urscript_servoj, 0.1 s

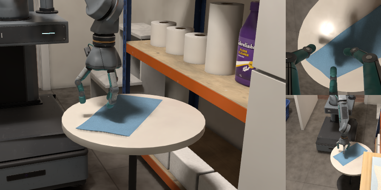R joints -18 62 78 -14 46 -64, 626 177 518, 1 -2 -100, 32 95 -2, 68, tips 0 -54 147, 31 18 146, -31 18 147. Torso joints 272. Camera 1645 -152 896, -87 38 -32, 39 92 3
servoj([-0.3127, 1.0844, 1.3650, -0.2499, 0.8035, -1.1110])
rq_move(133)
set_thumb([0.000, -0.054, 0.147])
set_index([0.031, 0.018, 0.146])
set_middle([-0.031, 0.018, 0.147])
set_torso([0.272])

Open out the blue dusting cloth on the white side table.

servoj([-0.3392, 1.0334, 1.4960, -0.1988, 0.7166, -0.7487])
set_middle([-0.031, 0.018, 0.146])
